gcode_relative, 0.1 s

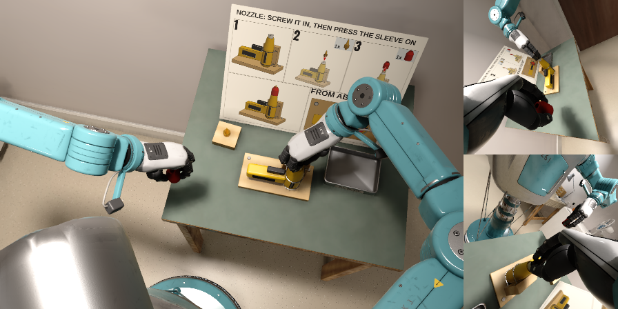R 484 -173 162, 1 1 -100, -57 82 0, 9, tips 17 35 124, 24 59 125, 6 58 125. L 371 69 179, 0 0 -100, -64 77 0, 19, tips 15 -29 124, 24 -63 125, 6 -63 126. Base. Camera 157 -124 975, 34 11 -93, 31 -95 0

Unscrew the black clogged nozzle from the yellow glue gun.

T1 G91 G1 X0.0 Y0.0 Z0.0 A-0.3 B0.3 C12.1 S0.0
T2 G91 G1 X0.0 Y0.0 Z0.0 A0.0 B0.0 C0.0 S4.4
